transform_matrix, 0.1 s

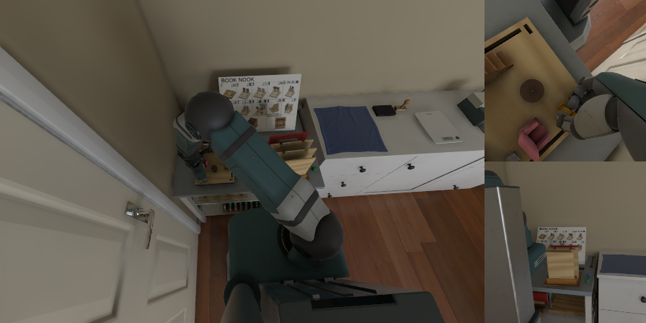R 431 344 822, 61 12 -78, -77 -12 -62, 0, tips 21 57 117, 22 68 95, 5 69 101. Base. Head -3 61. Camera 4 169 1651, 48 -3 -88, -6 -100 0
matrix: 0.167 -0.773 0.612 0.431 -0.986 -0.118 0.119 0.344 -0.020 -0.623 -0.782 0.822; gripper: 0.000; thumb: 0.021 0.057 0.117; index: 0.022 0.068 0.095; middle: 0.005 0.069 0.101
base: 0.000 0.000 0.000
head: -0.059 1.072

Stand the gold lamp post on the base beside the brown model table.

matrix: 0.166 -0.773 0.612 0.432 -0.986 -0.118 0.120 0.344 -0.020 -0.623 -0.782 0.821; thumb: 0.022 0.046 0.122; index: 0.022 0.066 0.096; middle: 0.005 0.068 0.101
head: -0.058 1.072
